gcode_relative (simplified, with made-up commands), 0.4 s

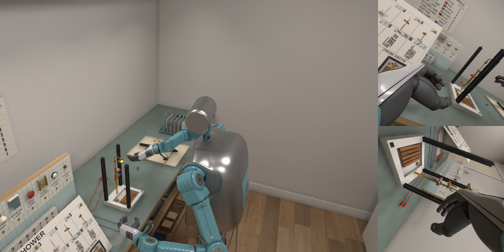R 537 -56 203, 90 -19 -39, 22 97 3, 30, tips 15 24 124, 21 69 125, 4 70 125. L 348 303 111, 36 -89 -26, -93 -38 0, 31, tips 15 -23 125, 21 -70 125, 4 -70 125. Base. Camera -190 1142 1125, 28 -85 -46, -94 -34 6

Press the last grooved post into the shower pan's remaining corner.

T1 G91 G1 X0.9 Y-27.8 Z-6.1 A6.2 B9.3 C-10.4 S30.2
T2 G91 G1 X0.0 Y0.0 Z0.0 A0.0 B0.0 C0.0 S31.1
